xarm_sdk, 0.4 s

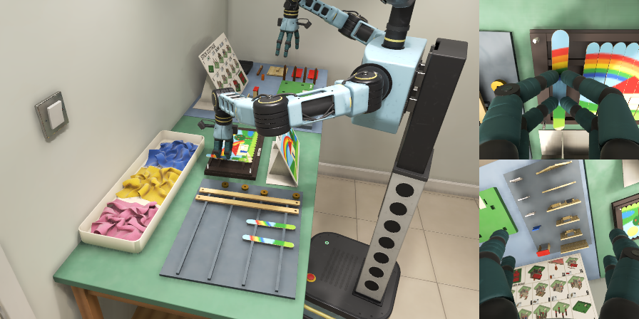R 495 -253 321, 0 0 -100, 0 100 0, 112, tips 19 -66 131, 19 66 131, -19 66 131, -19 -66 131. L 501 273 73, 0 0 -100, 33 -94 -1, 1, tips 19 9 129, 19 -8 129, -19 -8 129, -19 9 130. Base. Camera -69 1231 798, 39 -74 -56, -88 -48 2
right.set_servo_cartesian([495.2, -252.8, 320.7, -180.0, -0.1, 180.0])
right.set_gripper_position(850)
right.move_thumb(18.6, -65.8, 131.2)
right.move_index(18.6, 65.7, 131.2)
right.move_middle(-18.6, 65.7, 131.2)
right.move_ring(-18.6, -65.7, 131.2)
left.set_servo_cartesian([501.0, 273.0, 72.6, -179.7, 0.1, 19.3])
left.set_gripper_position(10)
left.move_thumb(18.6, 9.3, 129.1)
left.move_index(18.6, -8.1, 129.3)
left.move_middle(-18.6, -8.2, 129.4)
left.move_ring(-18.6, 9.1, 129.8)
base.move(0.0, 0.0, 0.0)

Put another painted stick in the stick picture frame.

right.set_servo_cartesian([495.4, -252.7, 320.6, -180.0, -0.1, 180.0])
left.set_servo_cartesian([502.2, 269.6, 72.6, -179.9, 0.0, 19.2])
left.set_gripper_position(1)
left.move_thumb(18.6, -4.6, 122.1)
left.move_index(18.6, 13.9, 116.3)
left.move_middle(-18.6, 13.8, 116.4)
left.move_ring(-18.6, -14.9, 115.8)
base.move(0.1, 0.0, 0.0)
